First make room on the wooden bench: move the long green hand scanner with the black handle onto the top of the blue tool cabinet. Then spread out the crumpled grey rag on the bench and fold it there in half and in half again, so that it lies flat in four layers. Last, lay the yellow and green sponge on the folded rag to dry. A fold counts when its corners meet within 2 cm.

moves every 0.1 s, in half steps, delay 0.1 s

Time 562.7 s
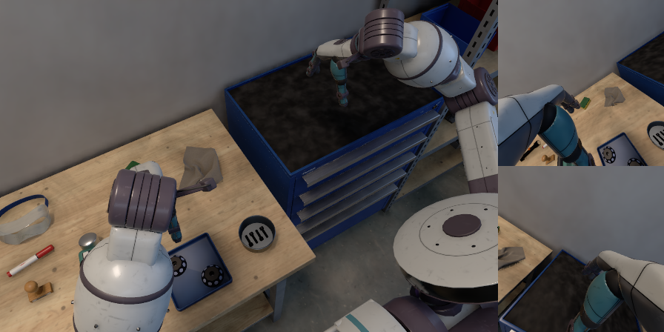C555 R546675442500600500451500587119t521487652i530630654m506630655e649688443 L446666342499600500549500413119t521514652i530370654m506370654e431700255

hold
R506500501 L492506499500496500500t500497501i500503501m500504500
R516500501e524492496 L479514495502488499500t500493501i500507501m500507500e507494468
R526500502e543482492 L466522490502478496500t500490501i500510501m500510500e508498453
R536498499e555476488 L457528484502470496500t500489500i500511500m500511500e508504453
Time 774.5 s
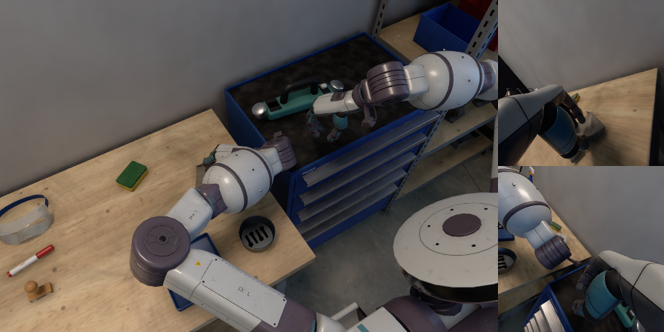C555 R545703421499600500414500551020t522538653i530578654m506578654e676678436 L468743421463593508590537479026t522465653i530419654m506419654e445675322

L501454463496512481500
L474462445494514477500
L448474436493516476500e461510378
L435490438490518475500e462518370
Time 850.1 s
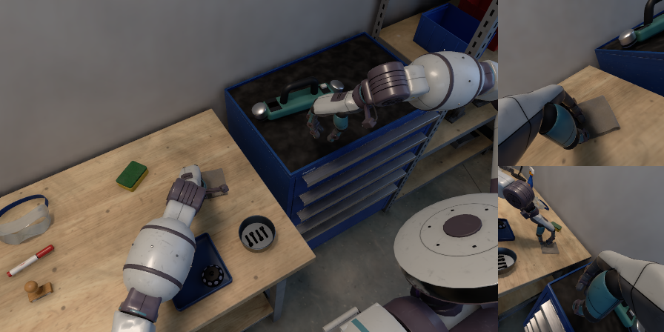C555 R545702421499600500414499551020t522538653i530578654m506578654e676678436 L450750403509599511536507407016t525454654i530416655m506417655e430702260

Lm500510500
hold
L499510498
hold
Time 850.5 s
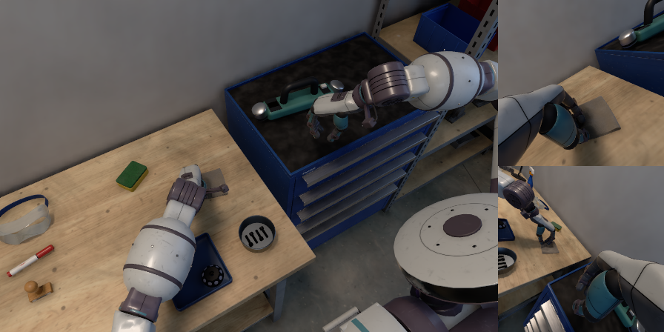C555 R545702421499600500414499551020t522538653i530578654m506578654e676678436 L450750403509599511536507407011t525453654i530416655m506427654e430702260

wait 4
L500504500
L500500500
L500498500
L500492500
L500476500497498502500
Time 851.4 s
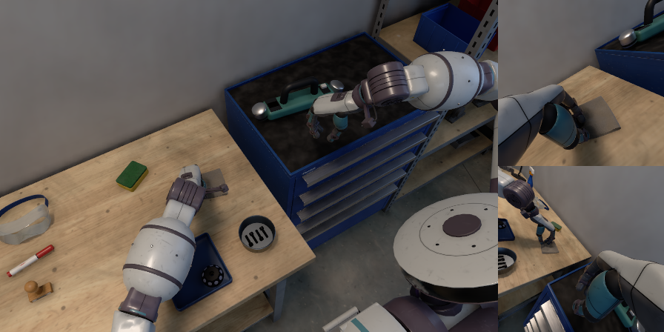C555 R545702421499600500414500551020t522538653i530578654m506578654e676678436 L450750403509599511536507407012t525454654i530416655m506427655e430701260

L498462501495496503500e502478513
L489458495493496505500
L478460486490496507500
L504512502502500499500
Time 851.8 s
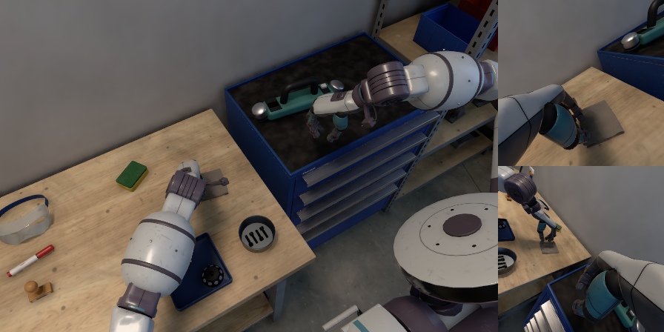C555 R545702421499600500414500551020t522538653i530578654m506578654e676678436 L448742402506600507538504408012t525454654i530416655m506427655e430698261

hold
R498500501 L509516506
L501498502
hold
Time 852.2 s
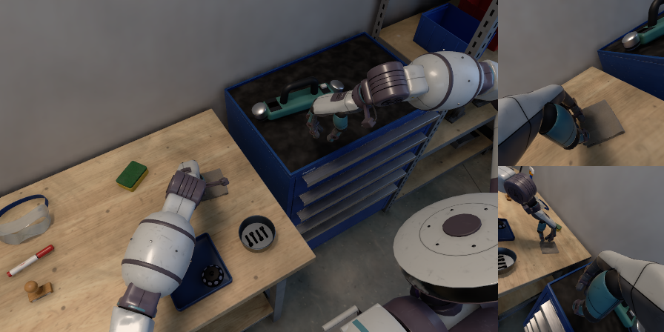C555 R544702421499600500414500551020t522538653i530578654m506578654e676678436 L450745403507599509538505408012t525454654i530416655m506427655e430699261

L498494497500502500500
L490480492497504502500
L476468483493504505500
L458466468491504509500
